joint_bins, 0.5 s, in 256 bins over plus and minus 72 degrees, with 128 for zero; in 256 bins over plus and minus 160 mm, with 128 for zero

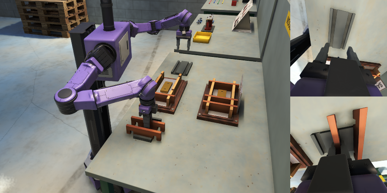R joints 127 109 50 133 -63 -115 76, 331 -396 39, 0 0 -100, -17 -98 0, 18. L joints 66 60 132 112 -33 -149 -173, 462 282 162, 0 0 -100, 98 -17 0, 60. Torso joints 725. Base. Camera 498 -1256 765, -17 82 -55, 98 18 -3

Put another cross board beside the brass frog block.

130 97 137 132 148 133 156 0 128 128 128 128 128 128 128 163 128 128 128 128
